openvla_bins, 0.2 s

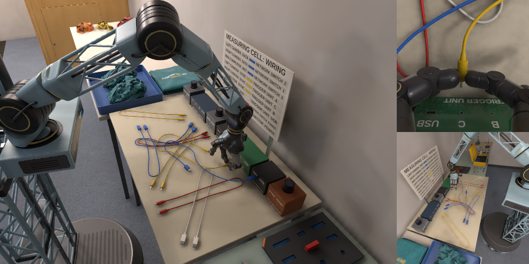R 130 142 1229, -9 80 59, -40 -57 72, 5, tips 0 -16 159, 30 94 176, 0 12 160, -30 95 177. Base. Camera 909, 1 -79 -62

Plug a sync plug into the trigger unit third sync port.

130 133 134 135 132 127 0 128 128 128 128 128 128 128 128 128 128 128 128 128 128 128
